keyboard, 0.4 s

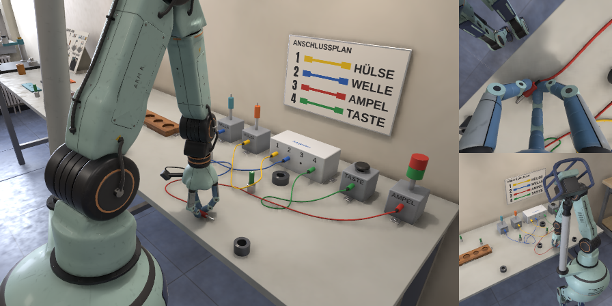R -77 561 738, -1 100 -1, 47 1 88, 6, tips 0 -15 145, 8 7 144, -4 7 142. Base. Camera 574, 0 46 89, 100 0 0

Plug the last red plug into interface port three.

> r6 s2 z16
